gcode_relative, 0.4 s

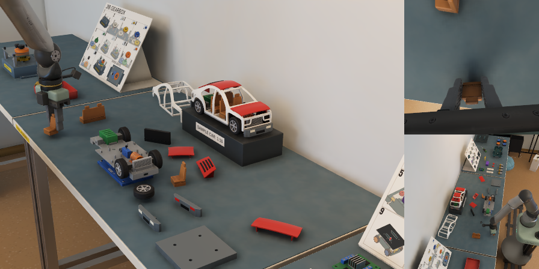R 389 202 34, 0 0 -100, 26 -96 0, 31. Base. Camera -83 -1351 671, 50 77 -39, 84 -54 0

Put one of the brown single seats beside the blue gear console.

G91 G1 X15.1 Y-52.0 Z58.0 A0.1 B-0.1 C11.9 S0.1
